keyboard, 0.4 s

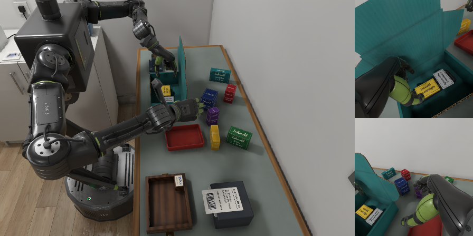R 30 623 668, -8 68 73, 97 -10 20, 85, tips 15 -3 124, 21 97 125, 4 97 125, -13 97 122, -28 96 107. L -47 672 929, -1 96 -27, -100 -1 0, 38, tips 15 -10 124, 15 -83 126, 6 -44 74, -10 -41 66, -22 -39 60. Base. Camera 789, 1 72 69, 100 -1 0

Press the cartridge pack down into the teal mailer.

R> a9 f2 w22 i12 e3 j6 z4 thumb 0 -1 0 index 0 1 0 middle 0 2 0 ring 0 2 0 little 0 1 0 L> x1
